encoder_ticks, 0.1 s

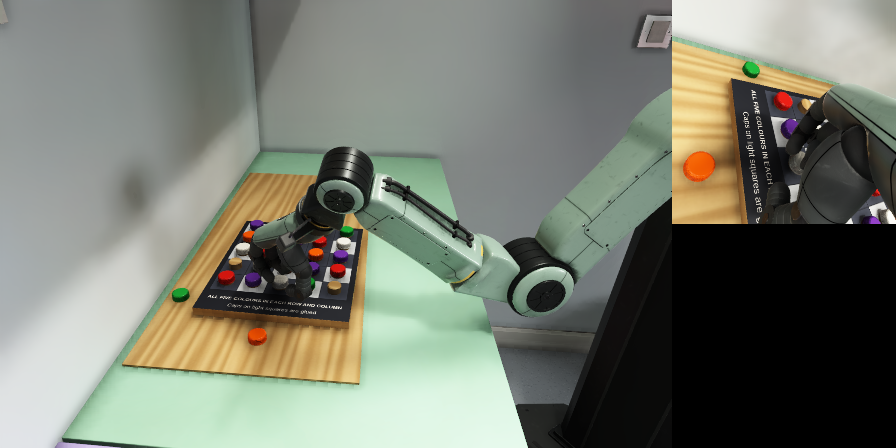R joints 26 28 98 -28 -100 37, 600 -339 57, -1 0 -100, 27 -96 -1, 21, tips 22 28 128, 22 84 131, 8 52 89, -13 48 80. Torso joints 539. Base. Camera 850 240 527, -46 -75 -48, -85 52 1
2340,2371,3168,1735,913,2473,21,22,28,128,22,84,131,8,52,89,-13,48,80,539,0,0,2048

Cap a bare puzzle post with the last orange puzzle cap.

2308,2388,3128,1748,943,2479,22,22,28,129,22,84,130,8,52,89,-13,49,79,539,0,0,2048
